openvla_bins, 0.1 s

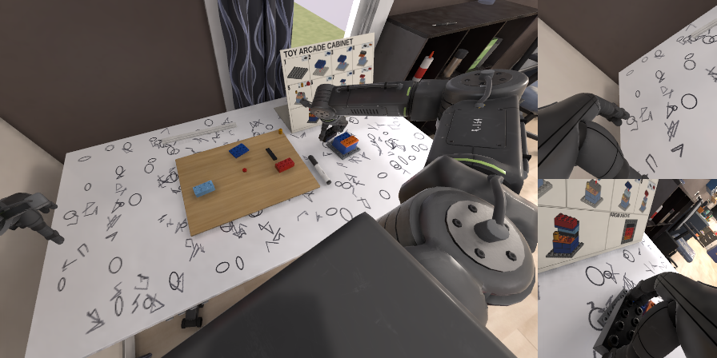R 216 -165 721, -2 58 82, 77 -51 38, 57, tips 12 4 105, 19 74 106, 5 74 105, -9 35 47, -18 35 43. L -442 89 405, 0 58 81, 68 60 -42, 81, tips 12 8 104, 20 -86 105, 5 -87 105, -9 -34 55, -18 -33 50. Base. Head -33 55. Camera 1285, 0 -58 -82

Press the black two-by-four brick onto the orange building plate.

136 127 130 128 129 131 135 128 128 128 128 128 128 128 128 128 128 128 128 128 128 128 128 128 128 128 128 128 255 128 128 128 128 128 128 128 128 128 128 128 128 128 128 128 128 128 128 128 128
